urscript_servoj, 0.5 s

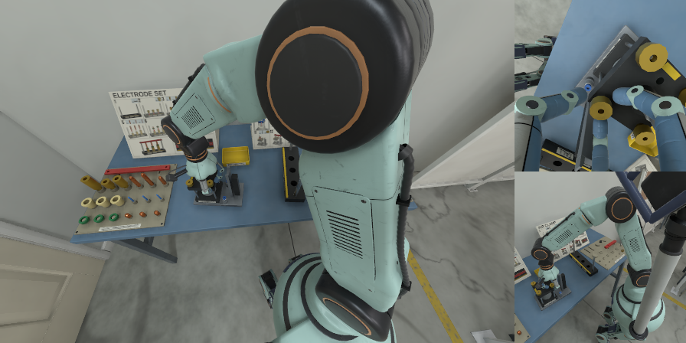R joints -27 16 108 -4 50 47, 395 204 1009, 0 0 -100, 96 -30 0, 34, tips 0 -25 147, 21 12 146, -22 13 146. Torso joints 280. Base. Head -24 54. Camera 39 180 1520, 53 -24 -81, -41 -91 0
servoj([-0.4735, 0.2767, 1.8841, -0.0772, 0.8654, 0.8209])
rq_move(195)
set_thumb([0.000, -0.025, 0.147])
set_index([0.021, 0.012, 0.146])
set_middle([-0.022, 0.013, 0.146])
set_torso([0.280])
set_base([0.000, 0.000, 0.0000])
set_head([-0.4195, 0.9485])

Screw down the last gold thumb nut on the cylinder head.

servoj([-0.4742, 0.2754, 1.8829, -0.0784, 0.8686, 0.2153])
rq_move(191)
set_thumb([0.000, -0.026, 0.147])
set_index([0.022, 0.013, 0.146])
set_middle([-0.022, 0.013, 0.147])
set_base([0.000, 0.000, 0.0002])
